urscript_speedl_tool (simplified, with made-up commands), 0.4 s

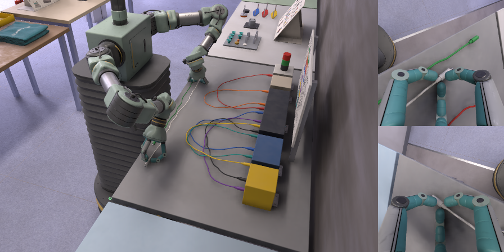R -158 889 889, -28 81 -52, 38 59 72, 18, tips 0 -17 133, 15 7 132, -16 7 132. L 65 888 1533, 13 81 57, 19 -58 79, 18, tips 0 17 132, 15 -7 131, -15 -8 132. Base. Camera 896, 0 62 78, 100 -1 0

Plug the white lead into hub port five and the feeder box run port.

right: speedl(in_tool([0.000, 0.000, 0.000, 0.00, 0.00, 0.00]), a=5)
right: rq_move(241)
right: set_thumb([0.000, 0.015, -0.002])
right: set_index([-0.012, -0.006, 0.000])
right: set_middle([0.013, -0.007, 0.000])
left: speedl(in_tool([0.000, 0.000, 0.000, 0.00, 0.00, 0.00]), a=5)
left: rq_move(240)
left: set_thumb([0.000, -0.012, 0.000])
left: set_index([-0.012, 0.007, 0.001])
left: set_middle([0.011, 0.007, -0.001])
set_base([0.000, 0.000, 0.000])
